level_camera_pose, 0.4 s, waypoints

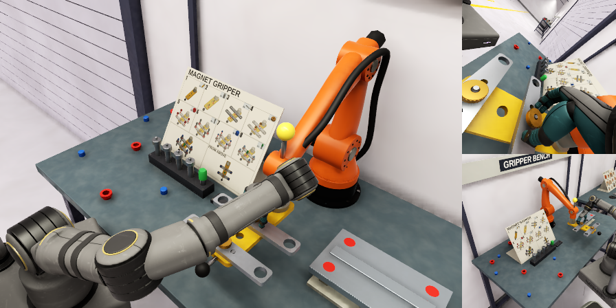R 63 614 592, 0 100 1, -45 -1 89, 44, tips 13 11 104, 18 68 105, 4 67 106. Base. Camera 782, 1 60 80, 100 -1 0
R516653398500600501455499589044t500500500i500500500m500500500 B500500500

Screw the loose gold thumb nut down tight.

R516653398500600500432500573044t500499500
